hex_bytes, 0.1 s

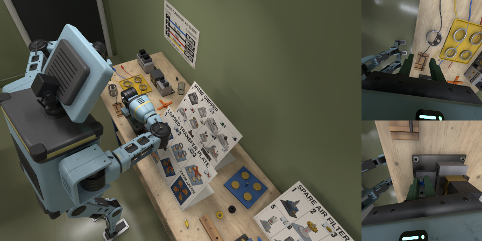R -210 1126 875, 0 100 1, 73 -1 69, 15. L -387 998 1065, 1 100 0, 86 -1 51, 41. Base. Camera 1170, 5 79 62, 100 -6 0

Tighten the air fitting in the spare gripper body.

800800800800809AADFFF8008008008008008009F8800800800
